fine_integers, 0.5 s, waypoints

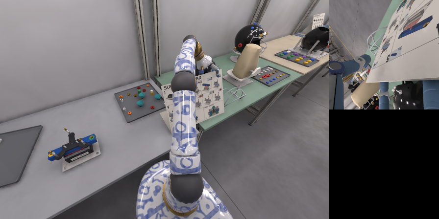R 448 -492 242, -38 -56 -73, 88 2 -47, 55, tips 0 -36 146, 31 18 146, -31 18 146. Base. Head -30 47. Camera 9 110 657, 59 -34 -73, -50 -87 0
44824,-49216,24243,18424,21831,-11132,5531,0,-3559,14639,3082,1793,14648,-3093,1786,14647,0,0,0,-5244,8193

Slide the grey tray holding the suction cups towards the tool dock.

47327,-42752,29784,17560,21639,-9391,5694,0,-3594,14646,3091,1810,14659,-3098,1802,14641,-3,-5,-2,-5241,8194
